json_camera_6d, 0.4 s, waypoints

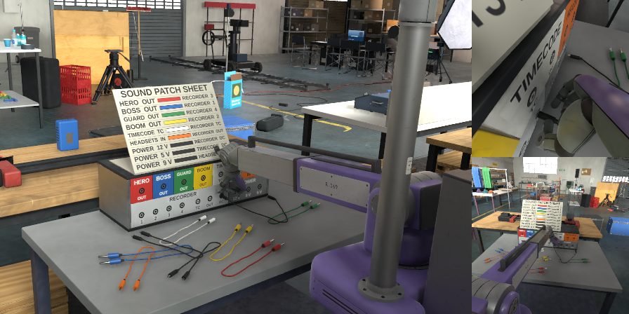R -43 141 1965, -51 74 43, 74 12 66, 7, tips 17 29 104, 18 67 105, 7 36 86, -8 31 78, -18 32 70. Base. Camera 751, 4 -96 -28
{"arm": {"position": [-0.043, 0.141, 1.965], "rotation": [-0.441, -0.659, 0.610, 0.737, 0.122, 0.665], "gripper": 0.007, "thumb": [0.017, 0.029, 0.104], "index": [0.018, 0.067, 0.105], "middle": [0.007, 0.036, 0.086], "ring": [-0.008, 0.031, 0.078], "little": [-0.018, 0.032, 0.070]}, "base": [0.000, 0.000, 0.000]}

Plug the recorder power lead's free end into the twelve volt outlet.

{"arm": {"position": [0.090, 0.114, 2.035], "rotation": [-0.497, -0.685, 0.533, 0.759, -0.046, 0.649], "gripper": 0.007, "thumb": [0.017, 0.029, 0.105], "index": [0.018, 0.066, 0.105], "middle": [0.006, 0.036, 0.087], "ring": [-0.008, 0.031, 0.078], "little": [-0.018, 0.032, 0.071]}, "base": [0.000, 0.000, 0.000]}
